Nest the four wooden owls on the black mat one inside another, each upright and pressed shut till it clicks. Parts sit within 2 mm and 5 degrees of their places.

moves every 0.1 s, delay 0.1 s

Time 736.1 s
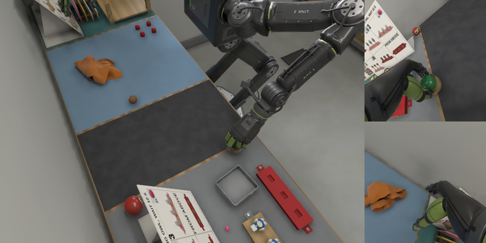C557 R396655490500600500411500455096t515488623i521606624m504606625r487607622l472604602e431649563 L549702360500600500579500561042t515483625i524426626m506427626r490460566l479461560e620609407

Li499503500
Lt500492499i499505500m500504499r500500497
Lr500500497l501499498
Ll501499498
Lr500500497l501499498
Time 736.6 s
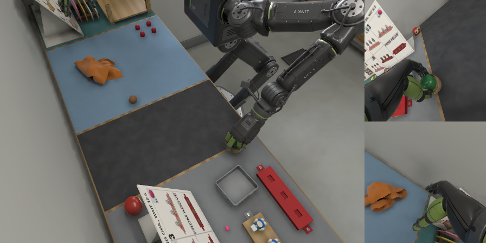C557 R396655490500600500411500455096t515488623i521606624m504606625r487607622l472604602e431649563 L549703360500600500579500561040t515482624i524426626m506427625r491460562l479461557e620609407

Lr500500497l500500498
hold
Lr499499498l500500498
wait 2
L500498501
L500497501t501492499r500499499l500499499
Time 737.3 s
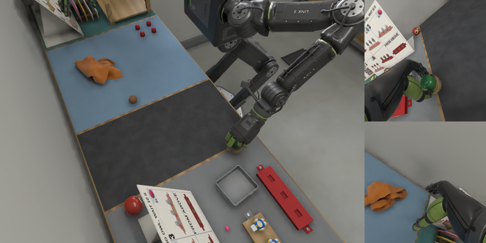C557 R396655490500600500411500455096t515488623i521606624m504606625r487607622l472604602e431649563 L549703360500600500579500561040t515482625i524426626m506427625r490459558l479460553e620609407

L500497501
hold
L500500501
L500502501
hold
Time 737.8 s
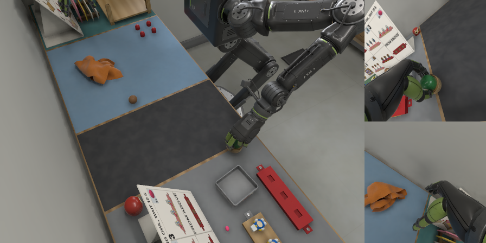C557 R396655490500600500411500455096t515488623i521606624m504606625r487607622l472604602e431649563 L549702360500600500579500561040t515482625i524426626m506427625r490458557l478459552e620609407

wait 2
Lt500496500i500502500m500502500
Lt500501500i500501500m500501500
Lt500502500i500498500m500498500
Lt500504500i500496500m500495500
Lt500508500i500490500m500489500r500500502l500501502
Lt500506500m500489500r500502503l501502503
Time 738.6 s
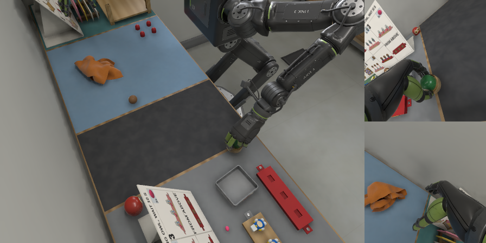C557 R396655490500600500411500455096t515488623i521606624m504606625r487607622l472604602e431649563 L549703360500600500579500561044t515484625i524424626m506425625r490458557l478459552e620609407

Li500495500m500494500r500501506l501502503
L499499500m500499500l501502503
L499491501r500500504l500501503
L500475502
L501473502r500500502l500500502
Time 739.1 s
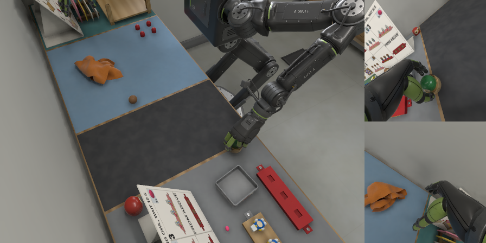C557 R396655490500600500411500455096t515488623i521606624m504606625r487607622l472604602e431649563 L549701360500600500579500561059t515490625i524416626m506416625r490460563l479461556e620608407

L500484502r500500502
Ll500500501
Ll500499501
L500500500
hold
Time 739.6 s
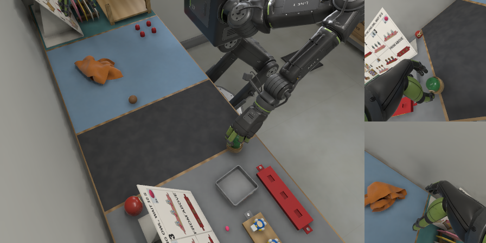C557 R396655490500600500411500455096t515488623i521606624m504606625r487607622l472604602e431649563 L549694360500600500579500561059t515490625i524416626m506416625r490460566l479461559e618602411

L500500501i500499500
L500503501t501496500i500501500m500503500r500500499
L500508501t500498500i500502500m500502500r499500500
L500515501t501496500m500502500r500500499
L499519500t500501500i500499500r500500501
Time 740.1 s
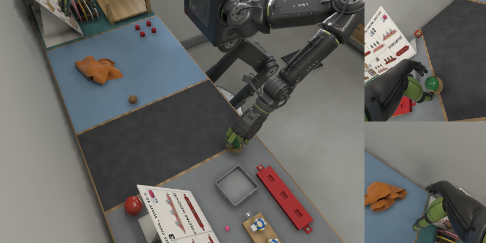C557 R396655490500600500411500455096t515488623i521606624m504606625r487607622l472604602e431649563 L550697361500600500579500561055t515488625i524417626m506418625r490460566l479461559e618603410

L499514500t500500499i500500499m500499500
L499506501t500501500m500499500
Li500501500
hold
hold
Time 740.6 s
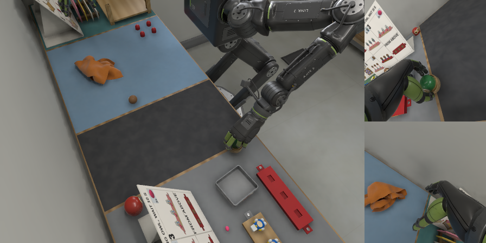C557 R396655490500600500411500455096t515488623i521606624m504606625r487607622l472604602e431649563 L549702361500600500579500561056t515488624i524418625m506418625r490460566l479461559e619608407

hold
Lt500495500i500505500m500505500
hold
Li500505500m500505500
Lt500496500i500506500m500505500
Lt500496500i500506500m500505500
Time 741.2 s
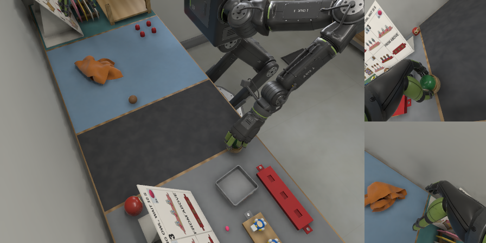C557 R396655490500600500411500455096t515488623i521606624m504606625r487607622l472604602e431649563 L549702361500600500579500561046t515484625i524423626m506423625r490460566l479461559e619608407

Lt500496500i500506500m500505500
Lt500500499i500501500m500501500
Lt500495499i499503499m500502499r500500499
Lt501491499i499504499m500503499r500500497l500500497
Ll501500497
Lr500500497
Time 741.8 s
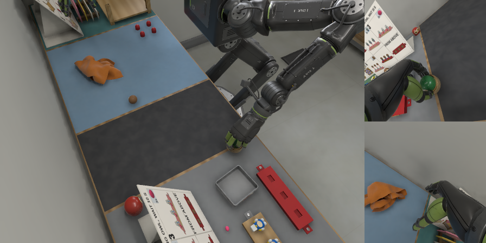C557 R396655490500600500411500455096t515488623i521606624m504606625r487607622l472604602e431649563 L549702361500600500579500561041t515483624i524427625m506426625r490460565l479461559e619608407

Lr500500497l501499498
Ll500500498
Lr500500497l500500498
Lr500500497l500500498
hold
hold
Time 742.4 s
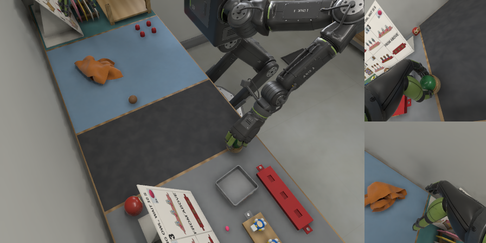C557 R396655490500600500411500455096t515488623i521606624m504606625r487607622l472604602e431649563 L549702361500600500579500561041t515482625i524427626m506426625r490460560l479460554e619608407

L499498500t500492499r500499499l500499499
L499497499
hold
L499499499r500499499
L499500500
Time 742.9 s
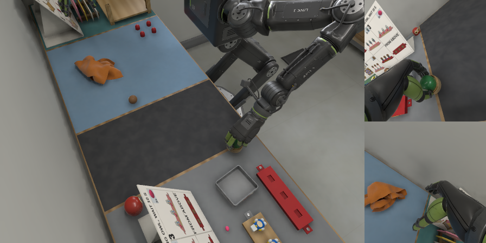C557 R396655490500600500411500455096t515488623i521606624m504606625r487607622l472604602e431649563 L549702360500600500579500561041t515482624i524427626m506426625r490459559l479459553e619607406

L500502501
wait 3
Lt501494499i500503499r500499499
Lt500498500i500501500m500501500r500499500
Lt500501500i500499500m500499500r500501500
Lt500503500i500497500m500497500r500501500
Lt500505500i500495500m500495500
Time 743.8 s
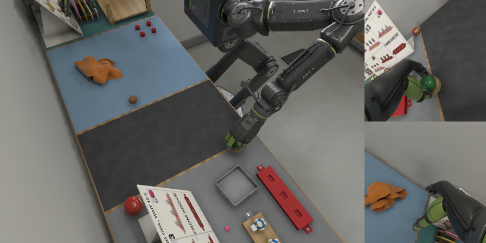C557 R396655490500600500411500455096t515488623i521606624m504606625r487607622l472604602e431649563 L549703360500600500579500561042t515483624i524426626m506426626r490458558l478459552e619608406

Lt500508500i500490500m500490500r500500503l500502502
Lt500505500i500493500m500493500r500500504l501502503
Lr500501503l500501505
Lr500500502
Lr500500502l500500503
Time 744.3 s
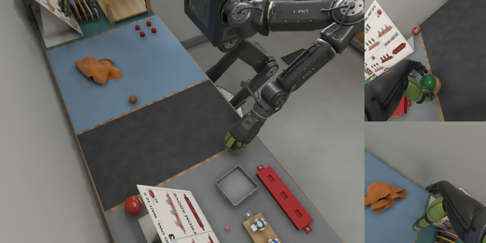C557 R396655490500600500411500455096t515488623i521606624m504606625r487607622l472604602e431649563 L549703360500600500579500561058t514490624i524417625m506417626r490459561l479461555e619608406

L500497500r500500502
L500483500r500500502l500500502
L501470501r500500502e492471512
L500476501r500500502l500500501e495480511
Le498494504
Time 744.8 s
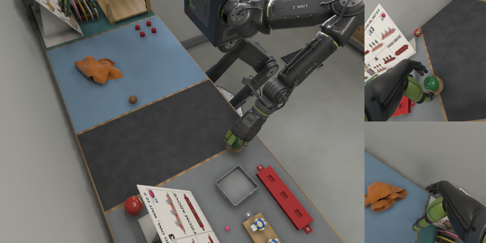C557 R396655490500600500411500455096t515488623i521606624m504606625r487607622l472604602e431649563 L549696360500600500579500561059t514490624i524417625m506417626r490459564l478461559e617601409

Lr500500501
hold
hold
hold
L493495502500499500500t501509500i500491500m500491500
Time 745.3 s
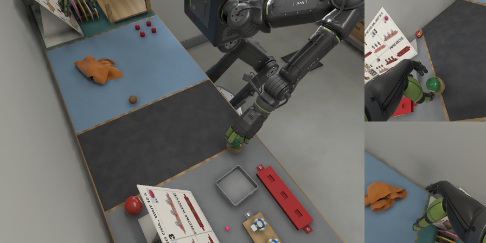C557 R396655490500600500411500455096t515488623i521606624m504606625r487607622l472604602e431649563 L549694360500600500579500561059t514490624i524417625m506417626r490459566l478461560e616600410

L484491503500498500500e496498495
L470491502500497500500e498511486
L458493498500497500500e498525474
L450495493500496500500
L447497488499495500500
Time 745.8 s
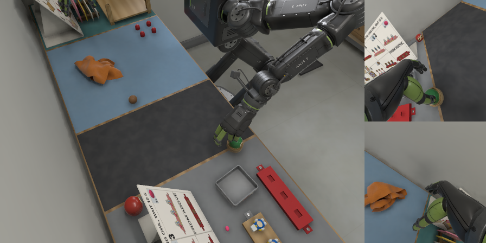C557 R396655490500600500411500455096t515488623i521606624m504606625r487607622l472604602e431649563 L537691360500600500577500564076t515499624i524408625m506408626r490459566l478461560e615604403

L446498485499496500500
L447499483500496500500
L448499481500496500500
L449499479499496501500
L452499476499496501500
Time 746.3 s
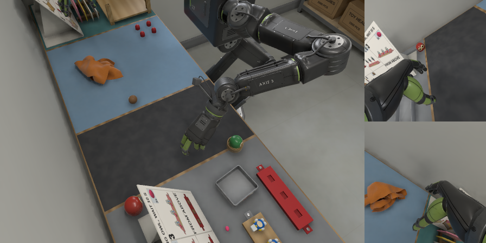C557 R396655490500600500411500455096t515488623i521606624m504606625r487607622l472604602e431649563 L509691351500600501572499570076t515499624i524408625m506408626r490459566l478461560e600624380

L454499473499496500500
L456498470499496500500
L458498468499496500500e452533487
L461500466499497500500
L462502463499497500500
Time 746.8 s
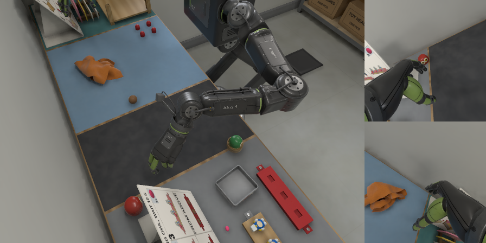C557 R395655490500600500411500455096t515488623i521606624m504606625r487607622l472604602e431649563 L484691335500600501566499575076t515499624i524408625m506408626r490459566l478461560e576647368

L464503459499496500500
L467502456498496501500
L474503459498496501500
L480505462498496500500
L488507473498497500500
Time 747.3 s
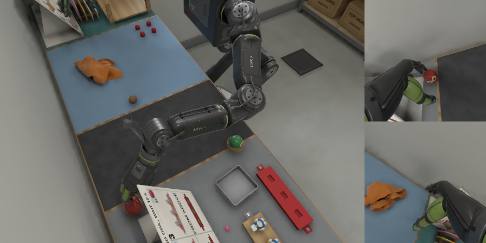C557 R395655490500600500411500455096t515488623i521606624m504606625r487607622l472604602e431649564 L465693313500600502561498580076t515499624i524408625m506408626r490459566l478461560e548655367

L495508483498498501500
L499505492
L501502497498499500500
L501501500
hold
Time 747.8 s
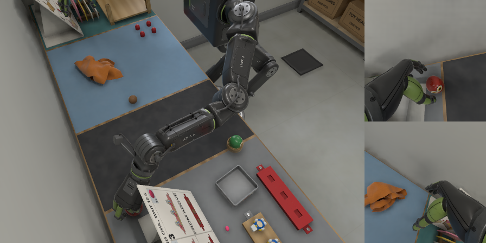C557 R396655490500600500411500455096t515488623i521606624m504606625r487607622l472604602e431649564 L462697305500600501558499582076t515499624i524408625m506408626r490459566l478461560e538655369

hold
hold
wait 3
L502498502
hold
L501498501
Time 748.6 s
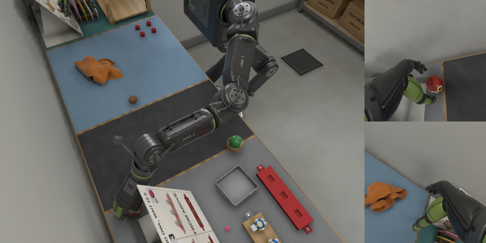C557 R395655490500600500411500455096t515488623i521606624m504606625r487607622l472604602e431649564 L462698305500600500557500582076t515499624i524408625m506408626r490459566l478461560e538655369

hold
hold
L499503501t500497500i500501500m500501500
L497508501t500492500i500503500m500503499r500500498l501500498
L498514501t500498500i500501500m500501500r500501500l501500500
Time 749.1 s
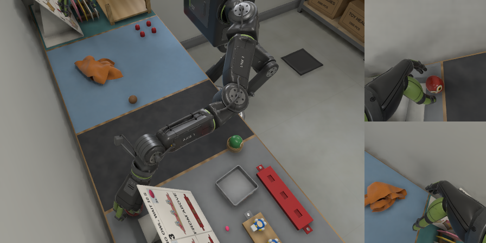C557 R395655490500600500411500455096t515488623i521606624m504606625r487607622l472604602e431649564 L461699305500600500557500582075t515498624i524408625m506408626r490459566l478461560e538655369

L500517500t500494500i500504500m500504500r500500499l500500499
L501518501t500502500i500501500m500501500r500500502l500500501
L500517502m500501500
L500512501
L500505501
